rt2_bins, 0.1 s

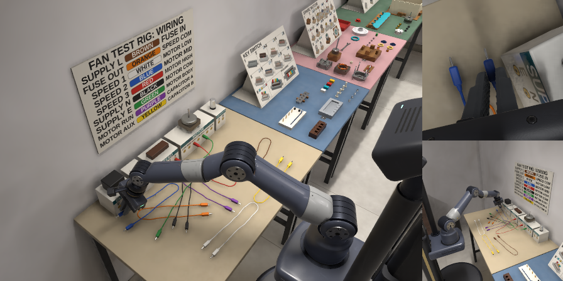R 706 325 856, 33 26 -91, 94 -16 30, 11. Base. Camera -7 726 1906, 45 -58 -68, -79 -61 0

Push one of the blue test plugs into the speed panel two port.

0 128 127 129 128 128 128 255 128 128 128
